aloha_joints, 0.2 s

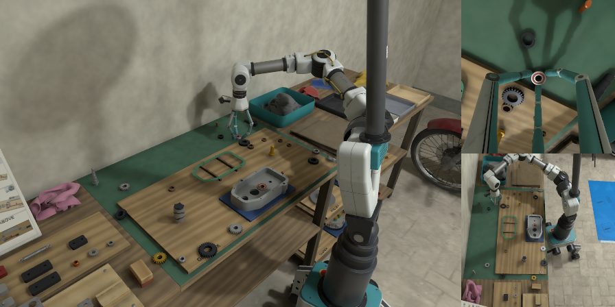R joints 123 43 -116 81 -74 81 -43, 651 -226 13, -1 0 -100, -24 -97 1, 32, tips 0 -21 199, 20 12 200, -20 12 199. Torso joints 184. Base. Camera -42 1008 872, 42 -71 -56, -85 -53 3
[2.148, 0.751, -2.033, 1.415, -1.285, 1.413, -0.744, 0.19, 0.000, -0.021, 0.199, 0.020, 0.012, 0.200, -0.020, 0.012, 0.199, 0.184, 0.000, 0.000, 0.000]

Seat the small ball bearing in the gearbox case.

[2.149, 0.751, -2.033, 1.415, -1.285, 1.413, -0.744, 0.22, 0.000, -0.025, 0.199, 0.022, 0.013, 0.200, -0.023, 0.013, 0.199, 0.184, 0.000, 0.000, 0.000]
